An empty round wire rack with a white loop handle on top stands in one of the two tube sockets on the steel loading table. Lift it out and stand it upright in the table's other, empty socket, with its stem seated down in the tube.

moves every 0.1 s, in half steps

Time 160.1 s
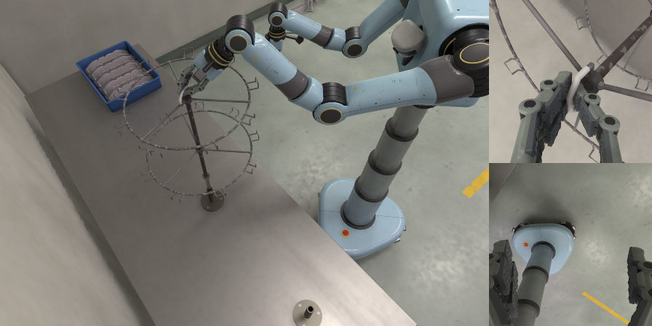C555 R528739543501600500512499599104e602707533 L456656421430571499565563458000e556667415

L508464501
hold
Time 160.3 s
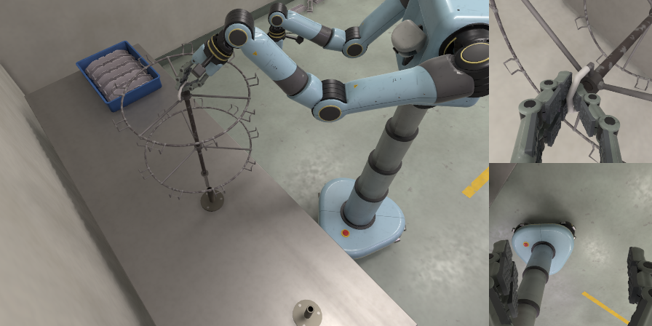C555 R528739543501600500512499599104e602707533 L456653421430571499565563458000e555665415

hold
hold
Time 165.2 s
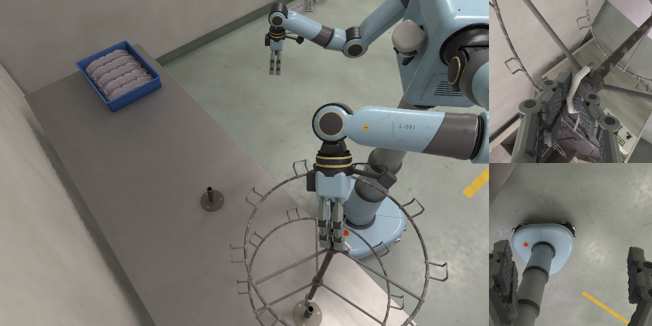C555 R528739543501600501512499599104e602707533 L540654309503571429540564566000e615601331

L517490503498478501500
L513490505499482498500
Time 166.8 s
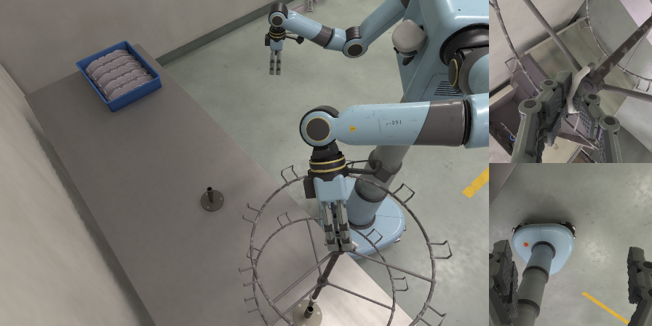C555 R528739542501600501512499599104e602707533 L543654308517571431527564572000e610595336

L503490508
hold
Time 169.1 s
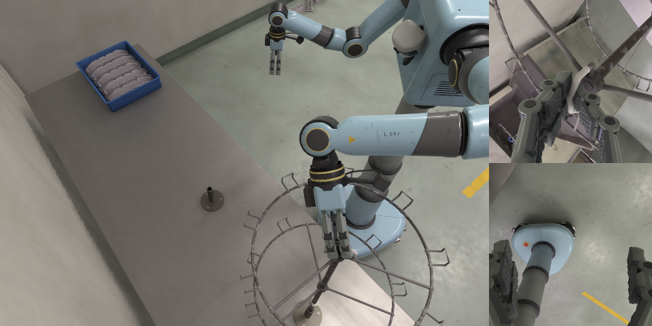C555 R528739543501600501512499599104e602707533 L543659306517571431527564572000e610599334

L505492507
hold
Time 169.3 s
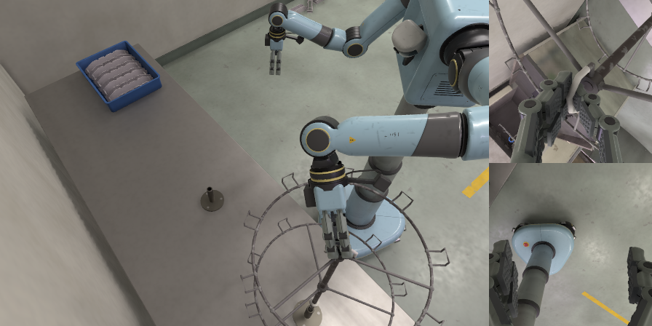C555 R528739542501600501512499599104e602707533 L543659306517571431527564572000e610599334

L502492506
hold
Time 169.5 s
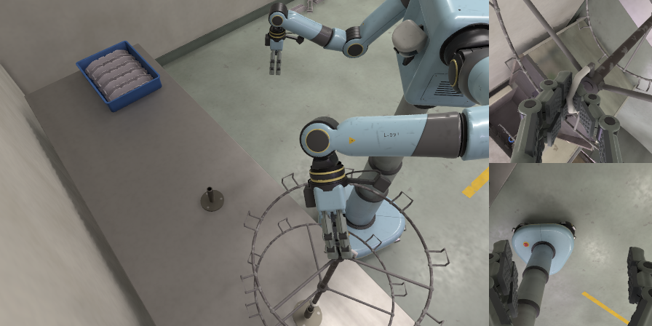C555 R528739542501600501512499599104e602707533 L543659306517571432527564572000e610599334

L502492506
L503492505
L505494507
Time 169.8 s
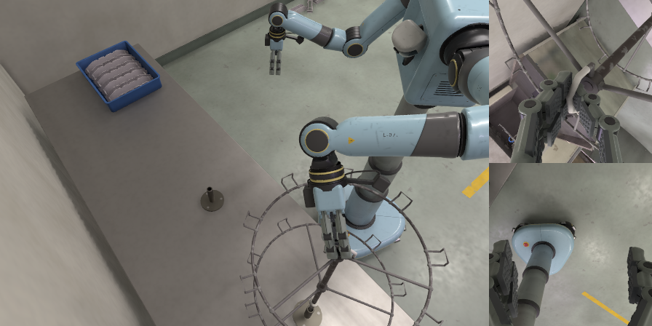C555 R528739543501600501512499599104e602707533 L543660306517571431527564572000e610599334

L502490506
hold
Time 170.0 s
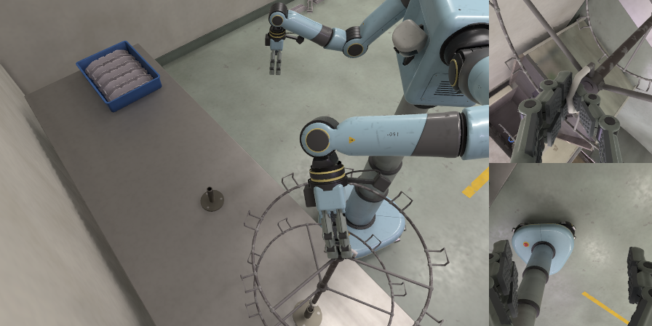C555 R528739543501600501512499599104e602707533 L543660307517571431527564572000e610599334

L502490503
hold
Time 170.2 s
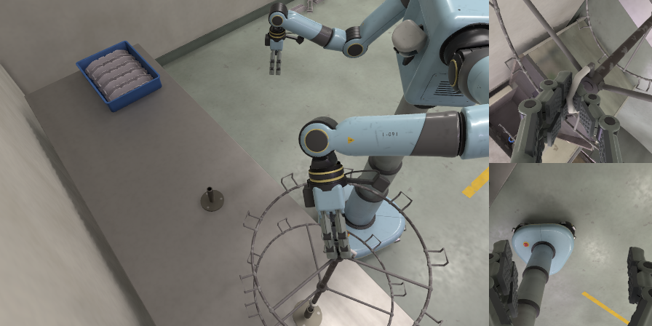C555 R528739543501600501512499599104e602707533 L543660306517571431527564572000e610599334

hold
hold
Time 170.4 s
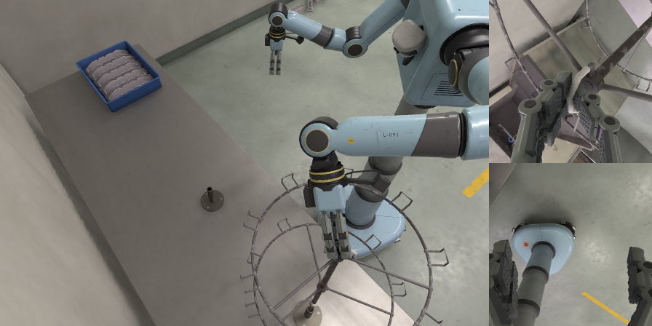C555 R528739542501600501512499599104e602707533 L543660306517571431527564572000e610599334

L503492505
L505494504
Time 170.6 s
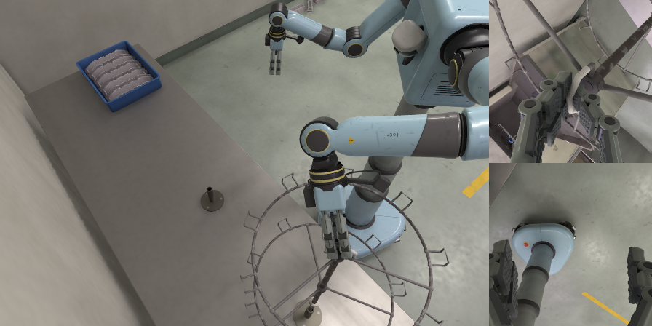C555 R528739543501600501512499599104e602707533 L543660306517571431527564572000e610599334

L516494501
L525494497
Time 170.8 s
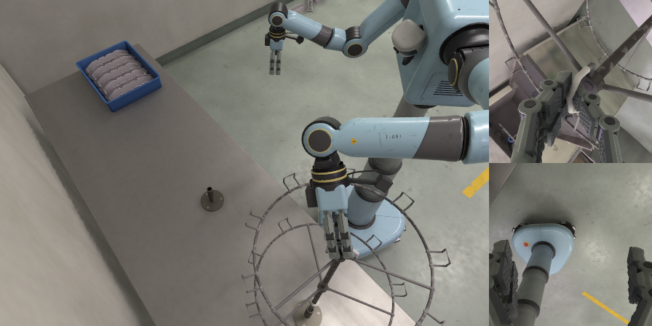C555 R528739543501600500512499599104e602707533 L545660306517571431527564572000e611601332

L533494494
L536494492499498498500
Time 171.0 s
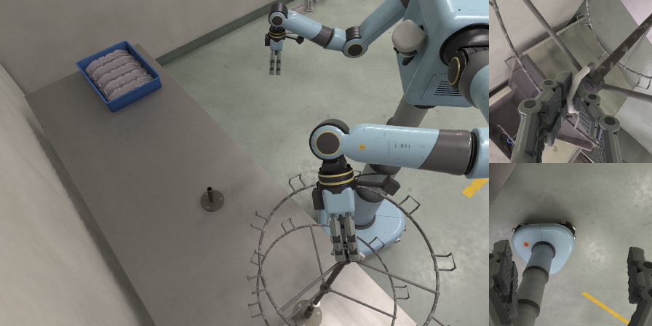C555 R528739542501600500512499599104e602707533 L548660305516571432526564572000e615608328

L537492493499488498500
L535492494498478497500
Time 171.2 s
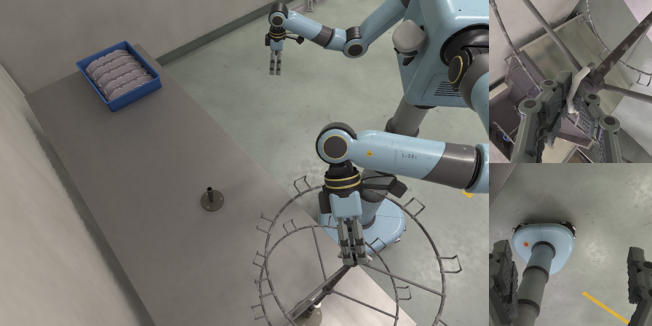C555 R528739542501600501512499599104e602707533 L551660303520571433523563574000e618616325

L531490495498470497500
L523490498499466498500
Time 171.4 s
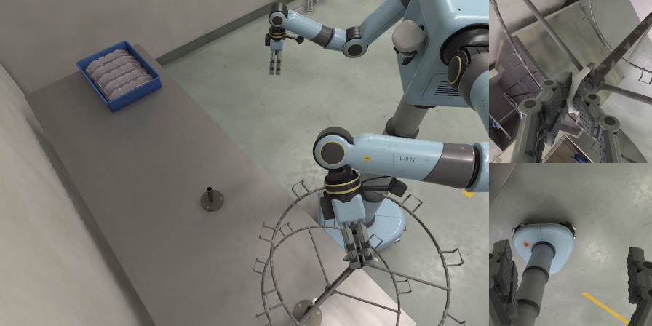C555 R528739542501600501512499599104e602707533 L553661303526571434517564575000e617614326

L514488502499468498500
L506488505499474498500
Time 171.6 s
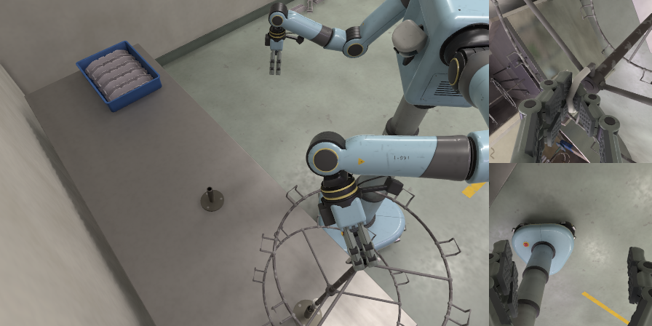C555 R528739542501600501512499599104e602707533 L555661302536571439505564577000e614608329

hold
L502488506499496498500
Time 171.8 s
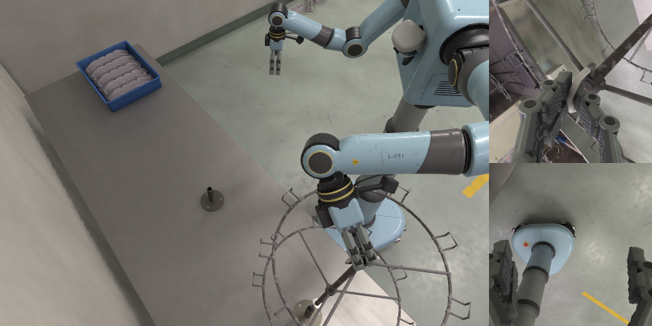C555 R528739543501600501512499599104e602707533 L554661302538571440503564577000e611604331

L503488505
hold
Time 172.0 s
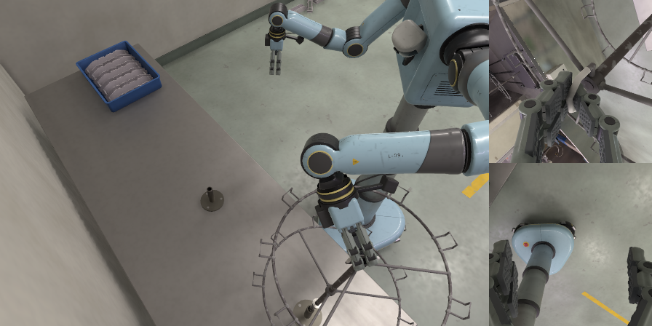C555 R528739542501600501512499599104e602707533 L555661302538571440502564577000e611604331

hold
hold
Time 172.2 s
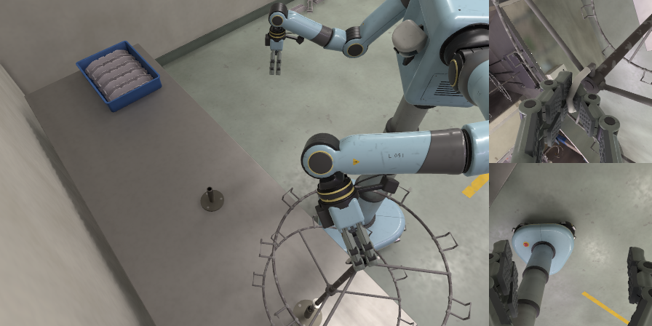C555 R528739542501600501512499599104e602707533 L555661302538571440502564577000e611604331

L496492508
L490498510
